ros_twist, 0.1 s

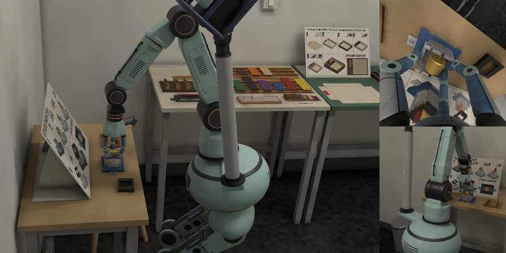R 332 91 61, 2 1 -100, -21 98 1, 38, tips 0 -55 148, 9 9 147, -10 9 147. Base. Camera 58 1766 1070, 0 -89 -46, -100 -4 8

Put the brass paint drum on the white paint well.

twist: {linear: {x: 0.000, y: 0.000, z: 0.000}, angular: {x: 0.00, y: 0.00, z: 0.00}}
gripper: {position: 0.038}
thumb: {thumb_x: 0.000, thumb_y: 0.000, thumb_z: 0.000}
index: {index_x: 0.014, index_y: -0.005, index_z: 0.002}
middle: {middle_x: 0.000, middle_y: 0.000, middle_z: 0.000}
cmd_vel: {linear: {x: 0.000, y: 0.000}, angular: {z: 0.00}}
